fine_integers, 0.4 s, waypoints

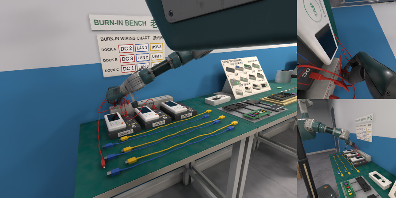R 672 -145 99, 70 -33 -63, 47 88 6, 1, tips 15 34 125, 16 57 126, 7 44 65, -10 42 58, -22 41 53. Base. Camera -6 211 345, 70 -64 -31, -69 -72 -7
67180,-14536,9899,5741,21846,-1968,112,1453,3415,12487,1590,5662,12587,680,4393,6547,-969,4206,5777,-2199,4077,5310,0,0,0

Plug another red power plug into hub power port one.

67202,-14496,9402,5729,21696,-2027,0,1558,4217,12244,1699,4924,12354,675,4419,6473,-975,4205,5768,-2166,4163,5239,1,-4,1
